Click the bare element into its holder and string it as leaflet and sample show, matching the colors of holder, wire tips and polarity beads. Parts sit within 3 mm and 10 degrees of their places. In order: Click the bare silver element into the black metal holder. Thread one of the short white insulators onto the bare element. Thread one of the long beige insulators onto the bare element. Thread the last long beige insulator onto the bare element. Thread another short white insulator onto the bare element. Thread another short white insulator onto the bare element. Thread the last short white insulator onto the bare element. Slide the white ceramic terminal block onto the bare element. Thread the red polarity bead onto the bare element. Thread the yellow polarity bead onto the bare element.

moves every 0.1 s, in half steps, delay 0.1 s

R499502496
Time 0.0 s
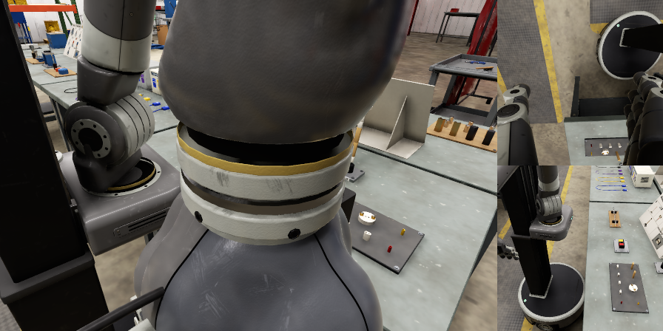C530 R500559271500600501438499578152t500408676i530590678m500590678r470590678e464460358

Ri500503499r500503499
R500504497i500513494r500513494
Ri500520490r500520490
Ri500528483r500528483
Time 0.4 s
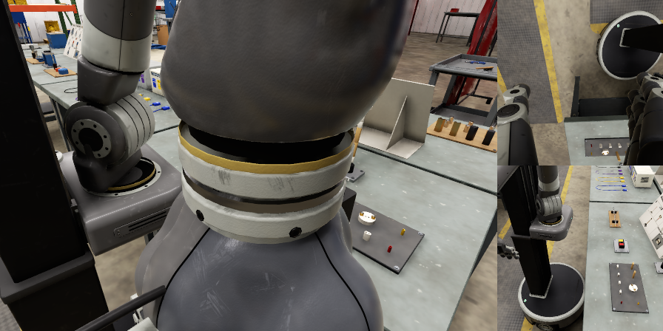C530 R500559271500600501438499578152t500408676i530598675m500590678r470598675e464460358

Ri500522485r500522485
Ri500512491r500512491
Ri500506495r500506495
hold
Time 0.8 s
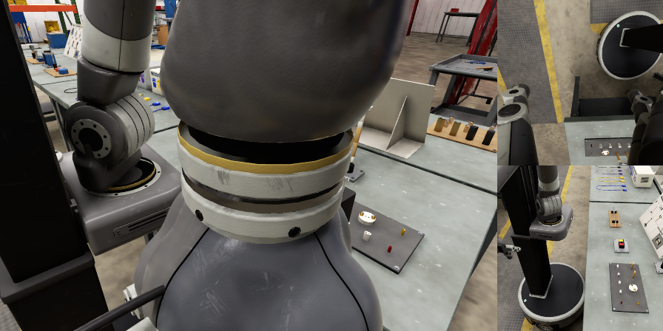C530 R500559271500600501438499578152t500407676i530622659m500590678r470622659e464460358

hold
R503502500500498500500
R511502506500494500500
R523500517498486501500
R536498529497480500500
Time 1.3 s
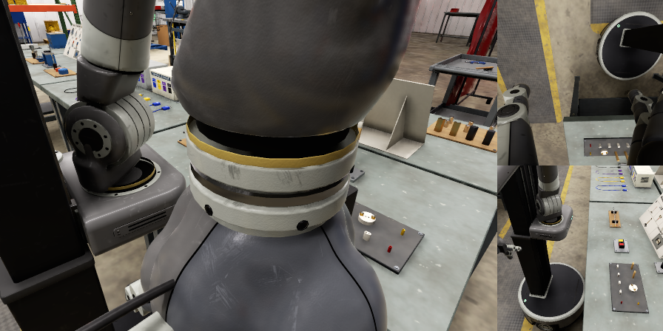C530 R501559273499600501435499576152t500407676i530623658m500590678r470623658e463460359

R547498541497474500500
R551498549496468501500
R555498553494464502500
R554496556497464503500
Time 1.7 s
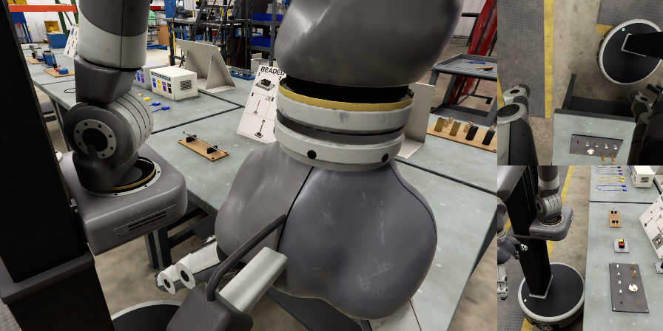C530 R511558281499600498422500563152t500407676i530623658m500590678r470623658e459458362

R550494557497466503500
R546496558497466503500
R544498560497466500500
R543498561497466500500
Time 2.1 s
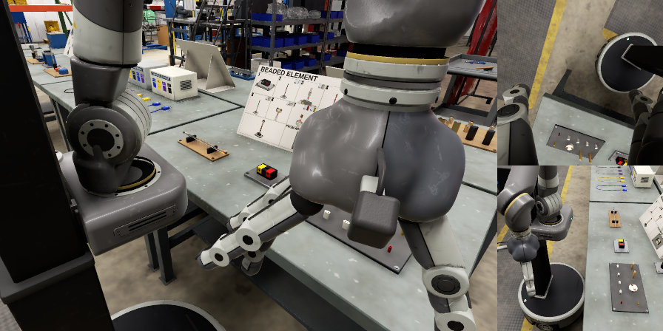C530 R523556295498600494408500540152t500407676i530623658m500590678r470623658e454457365

R540498561497466503500
R537496561497466503500
R536498562496466501500
R534498560496466501500
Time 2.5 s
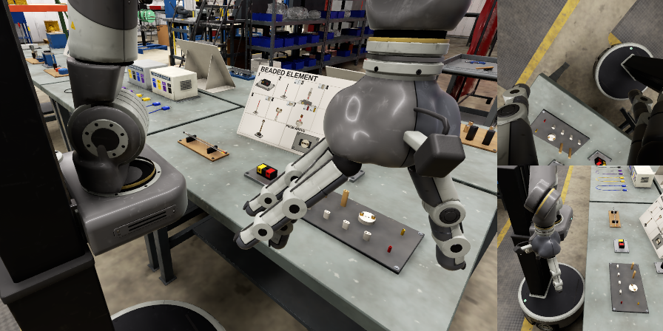C530 R533555309498600491401500514152t500407676i530623658m500590678r470623658e451456367

R533496562496466501500
R531496563497464500500
R527496561496464498500
R527496561496466498500
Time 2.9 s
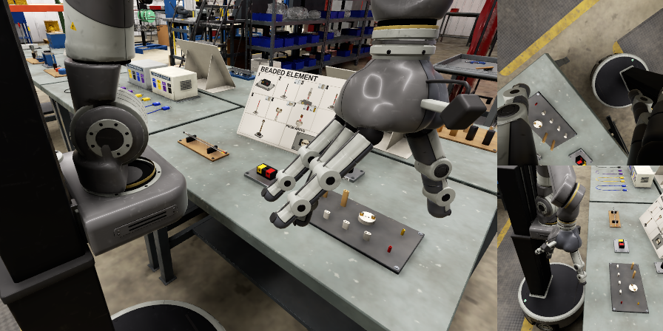C530 R541554325501599486401499483152t500407676i530623658m500590678r470623658e447456368

R527496561494466500500
R526496560493466498500
R523496560495466497500
R517496559495466497500
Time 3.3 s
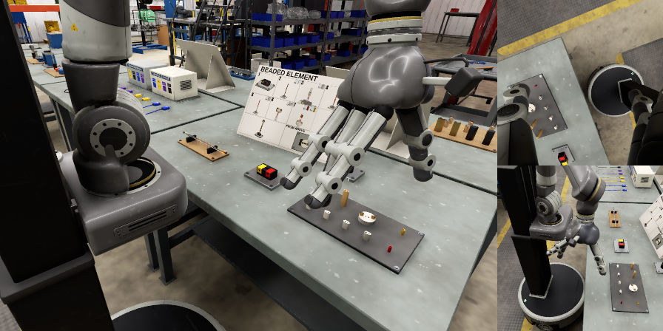C530 R547553338506598482408498461152t500407676i530623658m500590678r470623658e445456369

R516496561493468495500
R513496563495468494500
R507494568495466494500
R501494571493466492500
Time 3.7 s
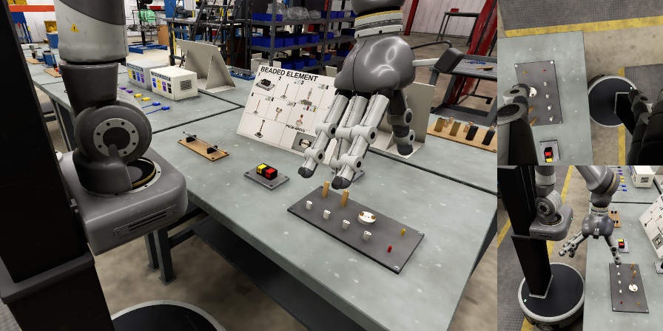C530 R551552353513597480421498439152t500407676i530623658m500590678r470623658e442455368

R499494575493466492500
R498492576493466492500
R498494579495468491500
R495496582496468490500
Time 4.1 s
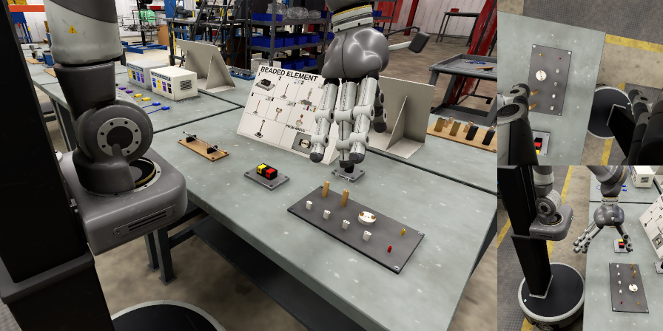C530 R552549372525594479442498418152t500407676i530623658m500590678r470623658e435455366

R492496582496466490500
R486496581496466490500
R483496581496468490500
R483496584498468489500
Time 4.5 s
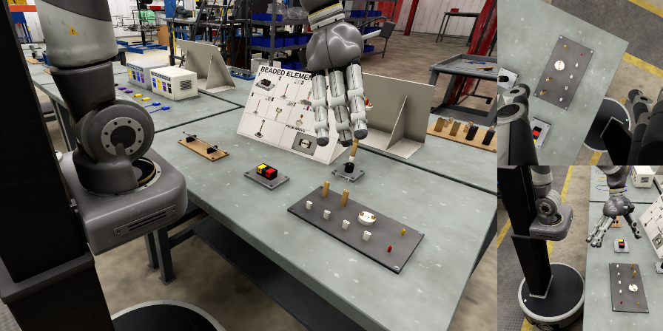C530 R551548389536592483462498408152t500407676i530623658m500590678r470623658e432455364

R482496582499466487500
R479496579501466489500
R478496578501468489500
R478500578502468487500
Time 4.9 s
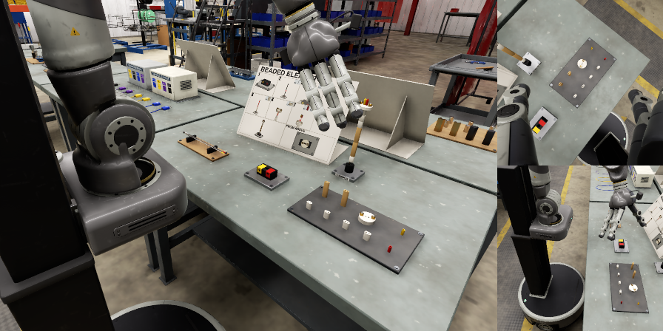C530 R547547409547588492486498401152t500407676i530623658m500590678r470623658e429456362

R476500579504466486500
R474498579505466488500
R469498580506468489500
R466500583506468489500
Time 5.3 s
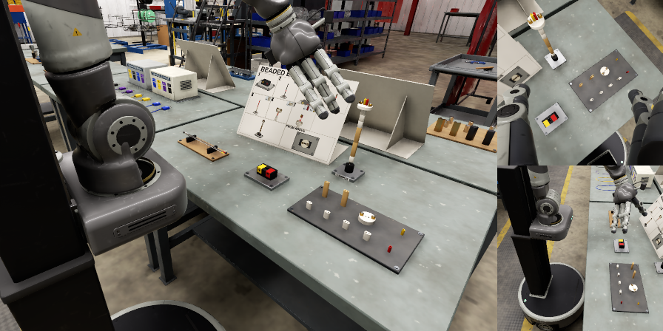C530 R542547427556583506511499401152t500407676i530623658m500590678r470623658e427456360

R465500584508466488500
R463500585508466488500
R460502585508468488500
R460502588508468488500
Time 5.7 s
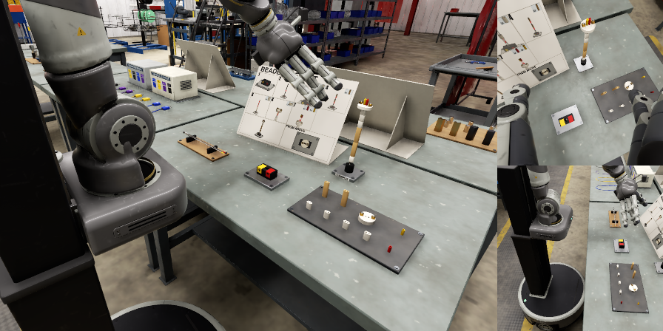C530 R534546447559577524536501407152t500407676i530623658m500590678r470623658e426456360

R456502586506466489500
R453502586508466491500
R457502578509470489500
R465502566508474491500
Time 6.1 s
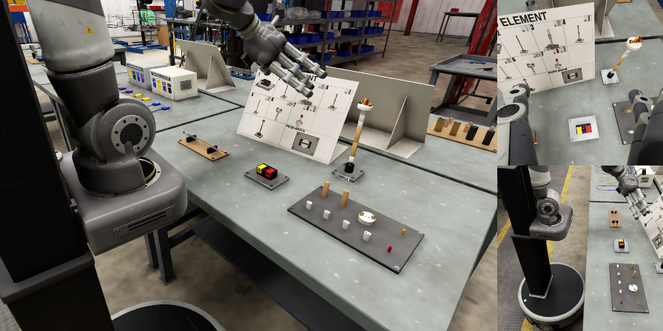C530 R524546467558570542558501418152t500407676i530623658m500590678r470623658e428456363

R473504551505480493500
R481502533503486495500
R489502515503492497500
hold
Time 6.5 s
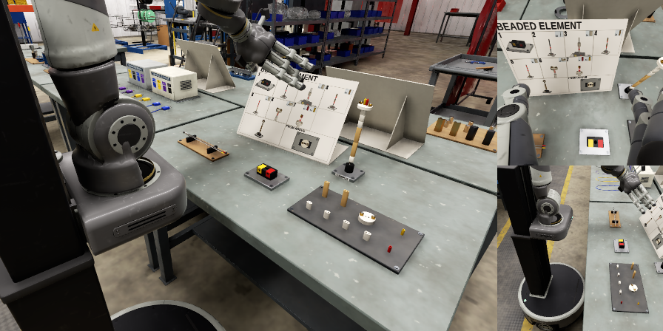C530 R517546480554565553570499429152t500407676i530623658m500590678r470623658e429455367

hold
hold
R499504496498496501500t500505500m500495500
R496506495497494503500t500512500m500488500
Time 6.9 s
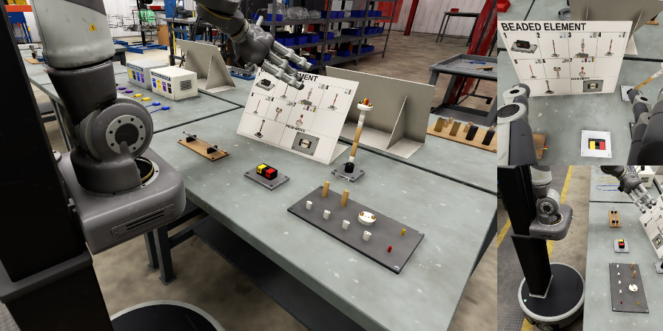C530 R517547480554565554571500429152t500407676i530623658m500590678r470623658e430455367

R490510495495490504500t500511500m500489500
R485514495493486504500t500510499m500490499
R478516496493484504500t500508499m500489499
R476516497491482505500t500507500m500489500
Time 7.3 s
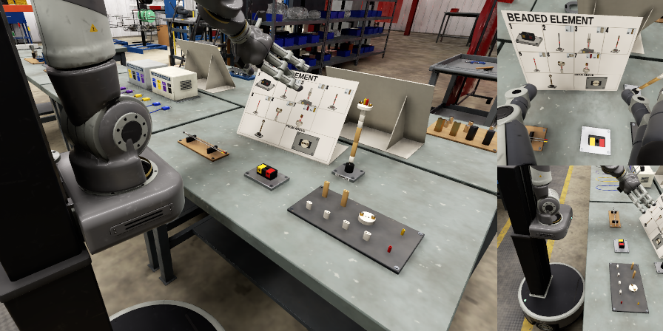C530 R514549480548568555576499435134t500420676i530623658m500577678r470623658e433455365

R476516497490480506500t500506500m500488500
R472518498487476506500t500507500m500487500
R467522499486474505500t500507500m500488500
R463526500484474506500t500508499m500488500e515498548
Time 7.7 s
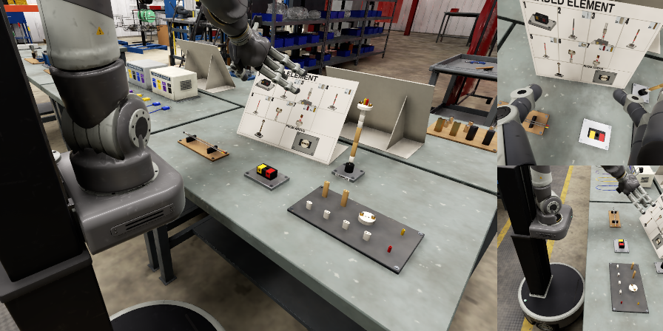C530 R510553480537574556585497447111t500428676i530623658m500562678r470623658e438455363

R460526500485474508500t500508499m500488500
R457526503487472506500t500509500m500488500
R456528504487472506500t500509500m500488500
R461530505487472506500t500510500m500488500
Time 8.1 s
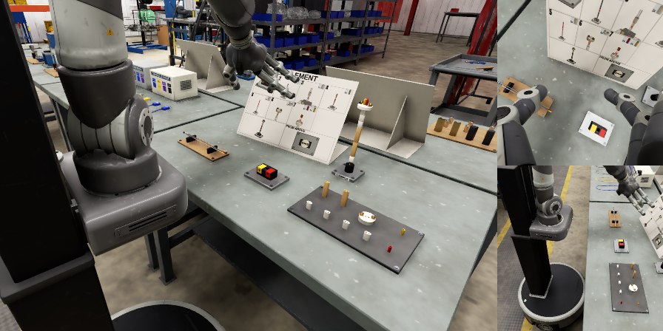C530 R502560481521582553595496469085t500438676i530623658m500546678r470623658e441455369

R466530503490472506500t500510500m500489500
R466532503492472507500t500510500m500495500
R464536505495470504500t500512500m500496500
R466538506498468504500t500512500
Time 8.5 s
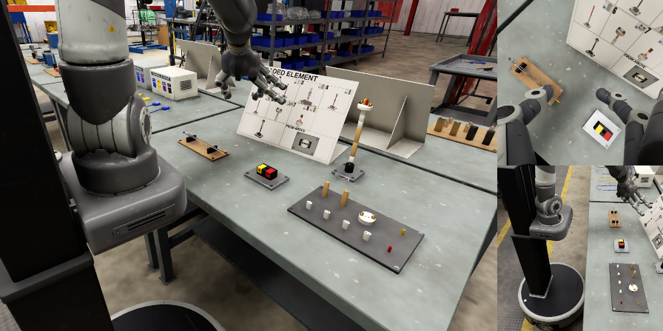C530 R495566483507587550599499487064t500447676i530623658m500535678r470623658e441455376

R467538505501468504500t500512500
R467538505504470505500t500503500m500498500
R464538505507470505500t500508498i500499500m500485496r500499500
R464540505508470503500t500505500i500501499m500499500r500501499
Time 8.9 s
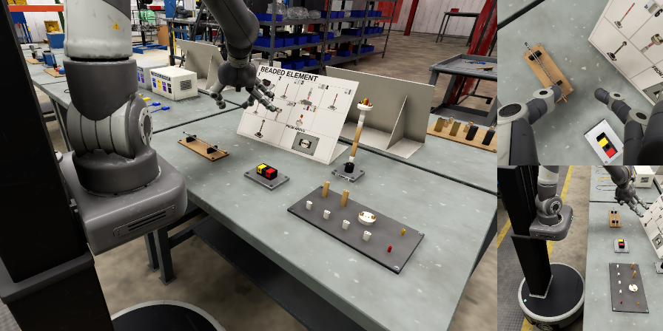C530 R487575485493586550599502511051t500459676i530623658m500533678r470623658e441457387

R467542505510472505500i500502498m500503501r500502498
R468542506512472505500t500503501i500503497r500503497
R468542506512470505500i500505496r500505496
R468542506512472505500t500501500
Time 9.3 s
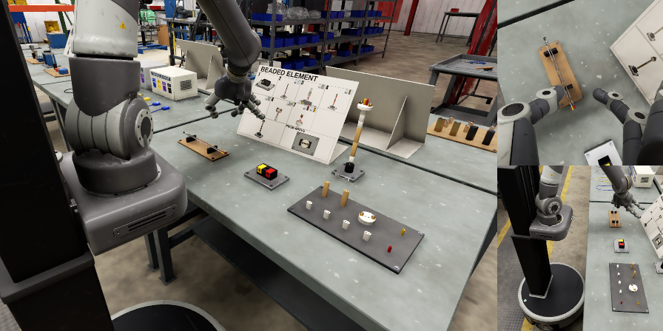C530 R480584487479582553594503533044t500464676i530621660m500532678r470621660e444459398

R470544508512472505500i500504496r500504496
R470546508512472505500i500501499r500501499
R471546507512472505500e538546583
R473544505511474504500
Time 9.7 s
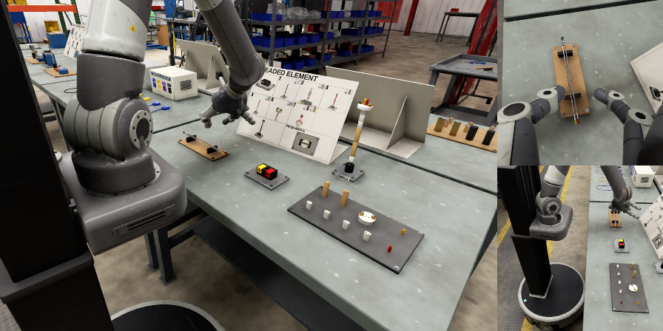C530 R473594489464577553585502553044t500465676i530625657m500533678r470625657e450465410

R475538508510476502500
R481528506507482502500
R487518501504490502500
R493510498501496502500
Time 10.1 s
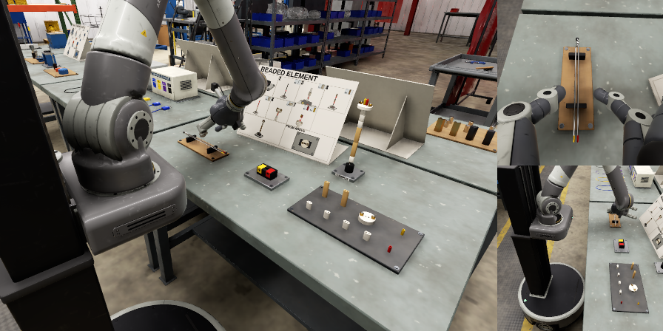C530 R468602491453572551574500568044t500465676i530625657m500533678r470625657e455471421

R496502498501498502500
hold
hold
hold
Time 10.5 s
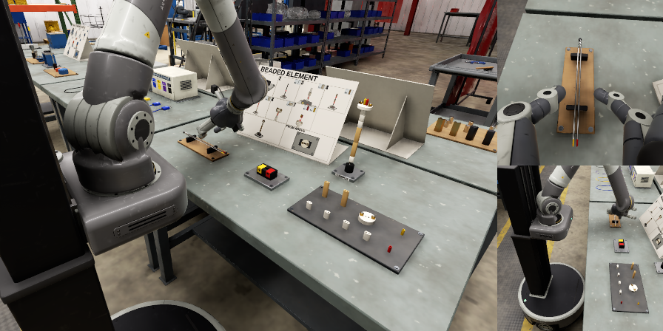C530 R467603491451571551572500569044t500465676i530625657m500533678r470625657e456472422

hold
hold
R499502496
hold
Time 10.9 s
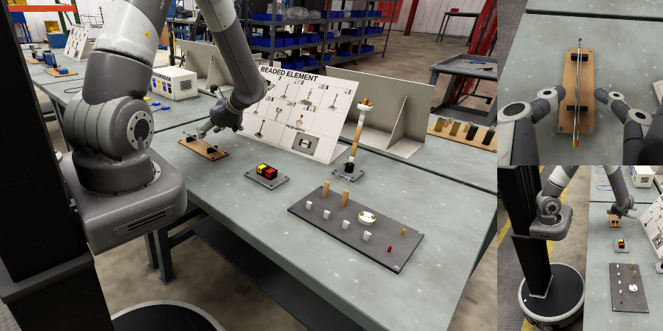C530 R467603491452571551572500569044t500465676i530625657m500533678r470625657e456472422

hold
R499502498t500502500m500498500
R497506500t500505500m500494500
R493514504502502499500
R487520506t500505500m500494500
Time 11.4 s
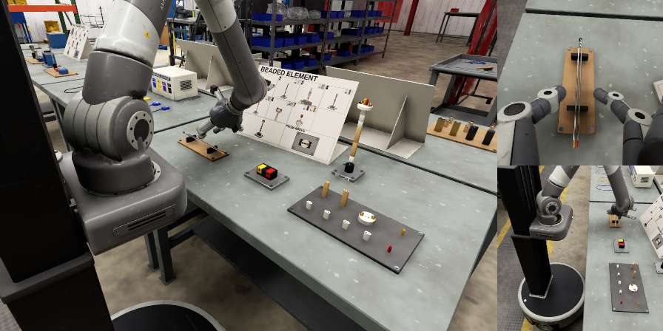C530 R467603491452571551572500569041t500466676i530625657m500531678r470625657e456473422

R483524507503502497500t500501500m500498500
R482526510503504497500t500507498i500497503m500490497r500497503
R481528511503504497500t500503500i500500499m500499500r500499500
R481528511503504497500t500505499i500498501m500492498r500498502
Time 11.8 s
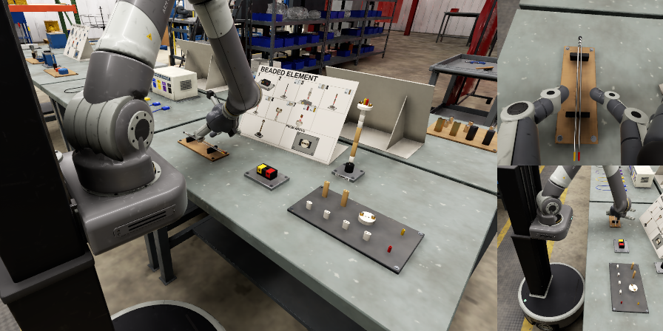C530 R464608494454571553574498568030t500471676i530624657m500524678r470624657e456475426

R485526510503504497500t500500501i500501499m500504501r500501499
R487520509i500503497m500503501r500504496
R491516505502502499500i500503497r500503497
R496510501i500505496r500503497
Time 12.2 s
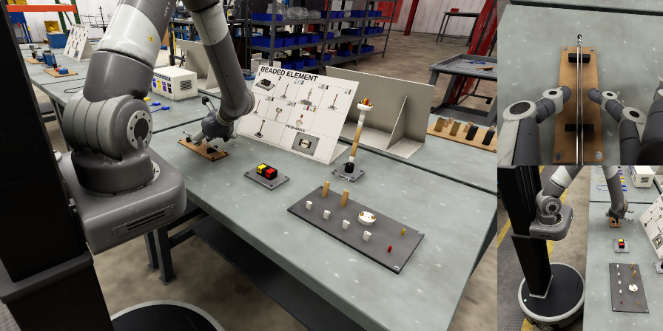C530 R460614497456571555575496566026t500474676i530621661m500523678r470622659e456478430

Rr500504496
Ri500505496
Ri500504496
Ri500502498r500503497
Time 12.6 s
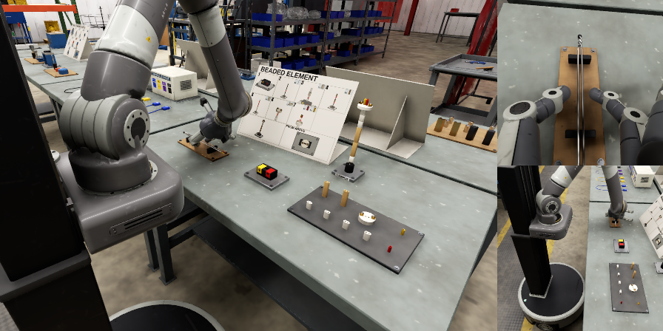C530 R459615498456571555575495566028t500473676i530623659m500524678r470622660e456479431

hold
hold
Rt500505500m500495500
R496500498
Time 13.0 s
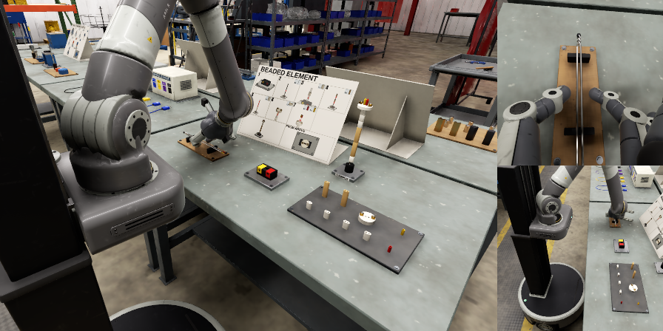C530 R460615497456571555575495566028t500473676i530625657m500524678r470621661e456479431

Rt500505500m500495500
Rt500505500m500495500
Rt500505500m500495500
Rt500505500m500495500
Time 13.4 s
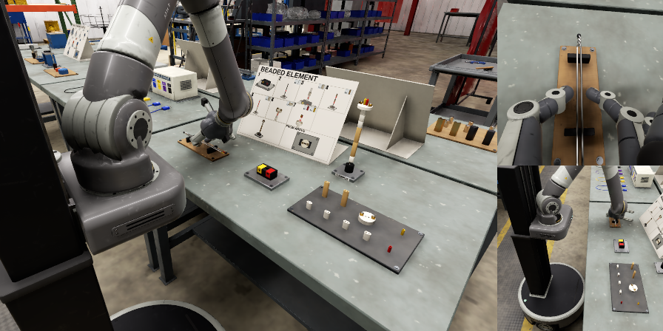C530 R459615497456571555575495566015t500479676i530625657m500518678r470621661e456479431

Rt500505500m500495500
Rt500505500m500495500
Rt500501500m500499500
Rt500506497i500497503m500489495r500502498
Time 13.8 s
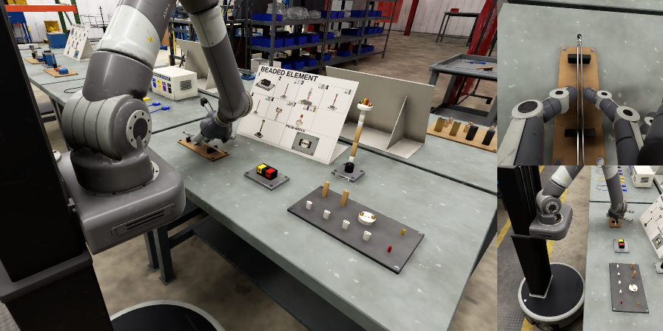C530 R459615498456571555575495566007t500483676i530625657m500514679r470621661e456479431

Rt500513494i500493506m500478489r500499501
Rt500518491i500493506m500471485r500495504
Ri500492506m500473486r500493505
Rt500518492i500492506m500473486r500492506
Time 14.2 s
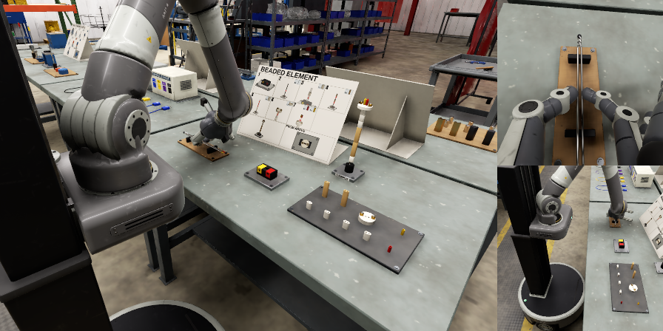C530 R459615498456571555575495566004t500485675i530619661m500512677r470618663e456479431

Ri500492506r500492505
R500498497i500492505r500492505
Ri500492505
Ri500492505r500493504
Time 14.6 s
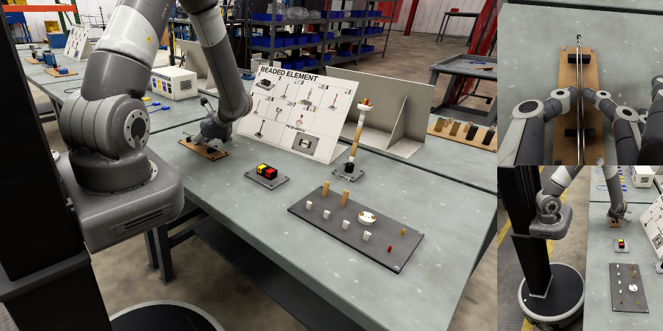C530 R459615498456571555575495566004t500485675i530610668m500512677r470608670e456479431

Ri500492505r500494503
hold
Rr500495502
Rr500495502
